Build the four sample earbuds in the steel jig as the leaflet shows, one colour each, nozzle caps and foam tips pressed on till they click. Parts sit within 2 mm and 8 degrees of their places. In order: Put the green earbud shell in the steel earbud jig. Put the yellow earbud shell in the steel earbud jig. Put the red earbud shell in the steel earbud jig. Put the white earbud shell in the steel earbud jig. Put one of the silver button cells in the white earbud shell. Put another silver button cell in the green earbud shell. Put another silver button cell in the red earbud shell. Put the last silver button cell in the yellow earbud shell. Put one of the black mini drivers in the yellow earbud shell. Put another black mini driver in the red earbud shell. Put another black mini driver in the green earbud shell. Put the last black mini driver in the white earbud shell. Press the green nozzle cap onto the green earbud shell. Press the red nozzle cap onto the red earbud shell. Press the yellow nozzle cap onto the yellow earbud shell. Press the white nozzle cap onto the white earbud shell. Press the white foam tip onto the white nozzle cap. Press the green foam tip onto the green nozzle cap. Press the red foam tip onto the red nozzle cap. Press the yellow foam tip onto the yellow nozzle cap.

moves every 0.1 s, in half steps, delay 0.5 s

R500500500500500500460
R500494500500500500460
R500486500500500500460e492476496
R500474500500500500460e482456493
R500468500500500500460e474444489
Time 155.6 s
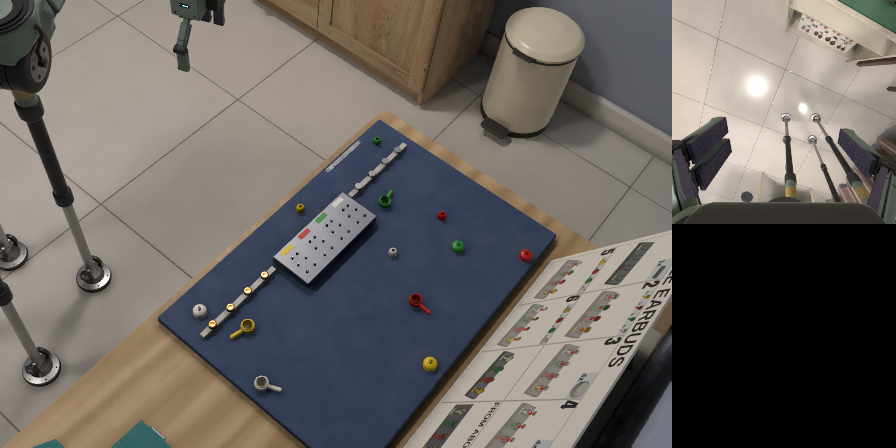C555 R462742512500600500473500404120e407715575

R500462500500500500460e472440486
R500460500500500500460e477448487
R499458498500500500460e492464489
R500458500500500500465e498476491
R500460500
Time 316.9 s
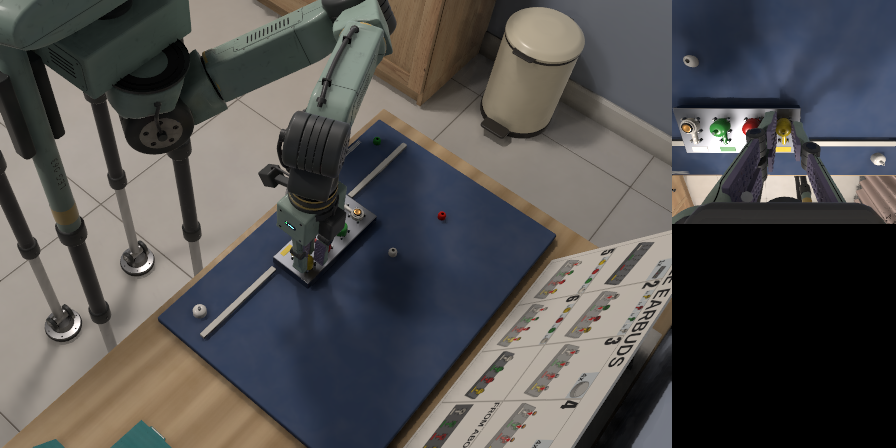C555 R514737401500600500437500422018e529697488

R500468500
R495458496
R485458491
R471462485
R454468477
R441480470
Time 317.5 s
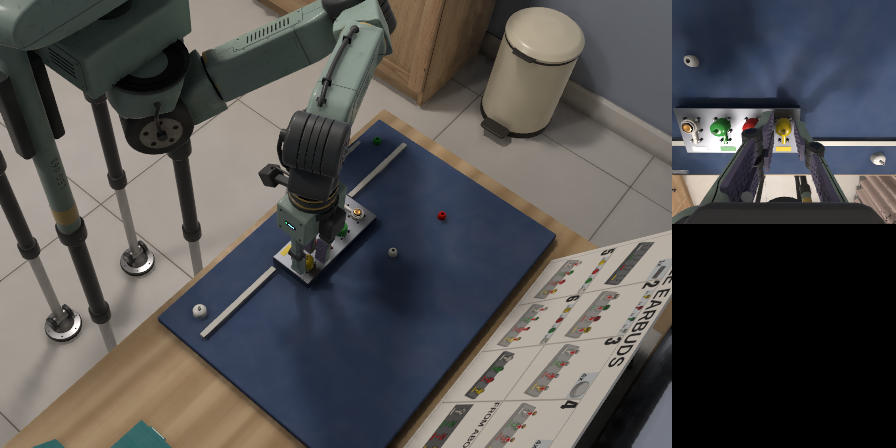C555 R514736401500600500437500422025e529697488

R431490463e505490438
R424502461e509500430
R421512457e515514418
R421520457e507508421
R427526461e500502432
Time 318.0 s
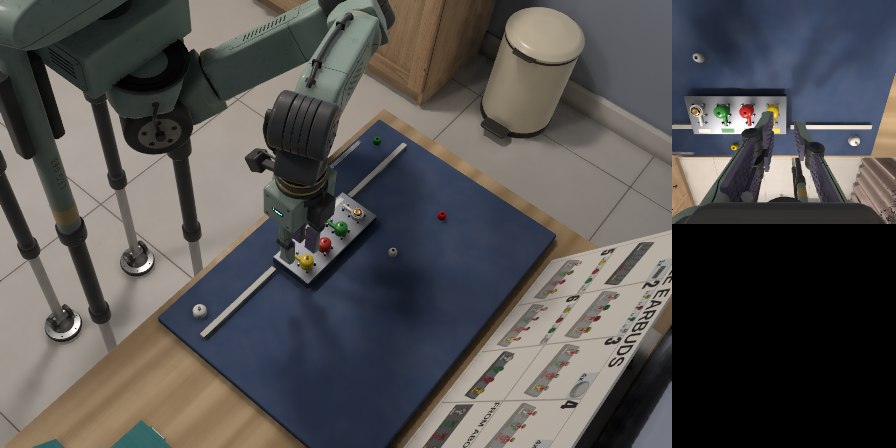C555 R508726398500600500437500422025e527691483

R437532468e504516434
R448538475e509526440
R465544484
R480540490
R492526496501500502500
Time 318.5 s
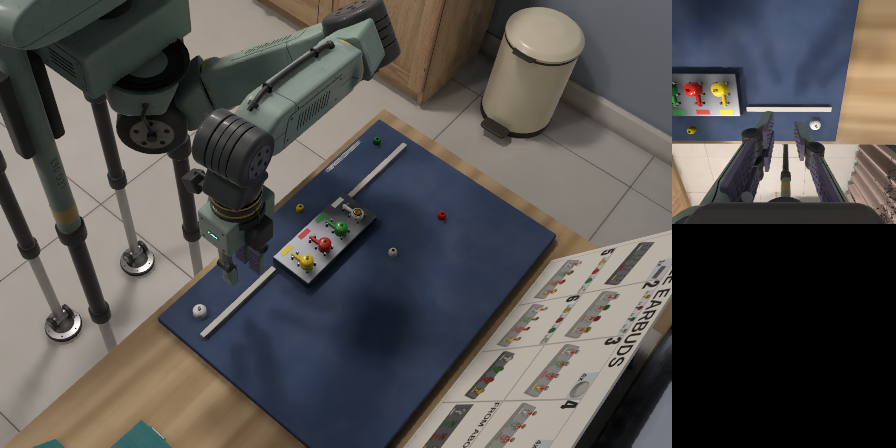C555 R489727388501600500437500422025e529691465

hold
hold
hold
R500500500
R500504500
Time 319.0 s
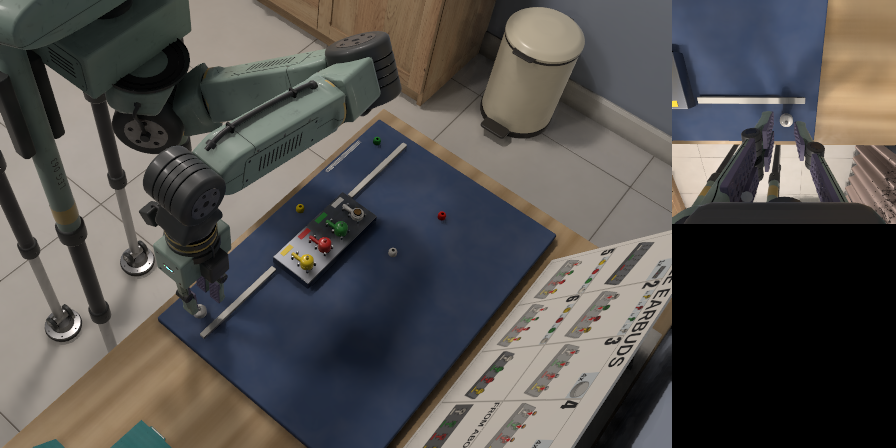C555 R477736382501600500437500422025e530694452

R498506501
R498508501
R499510498
R499512498498500501500
R500510500
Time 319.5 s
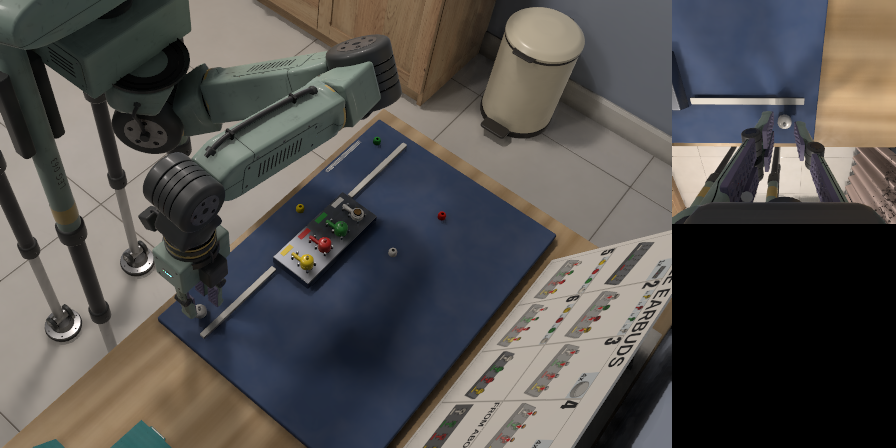C555 R477738382500600501437500422025e530695452

R500510500
R500510500
R500512500
R500510500
R500508500
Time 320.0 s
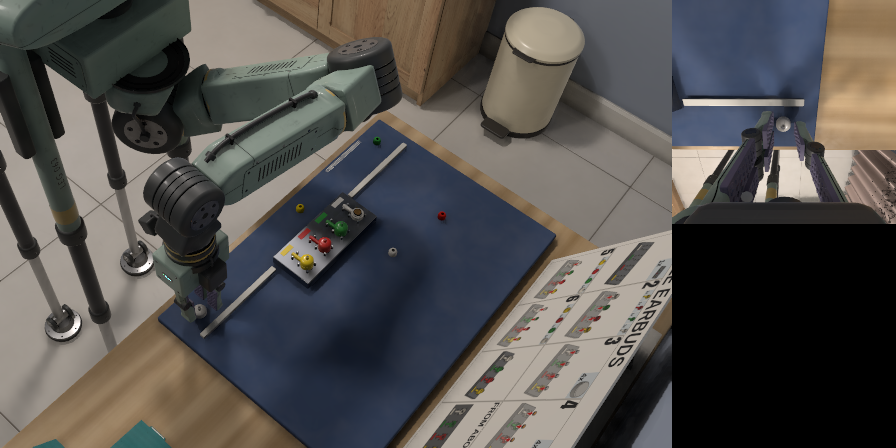C555 R476740382499600500437500422025e531696452

hold
R500502500
hold
hold
R500500500500500500488
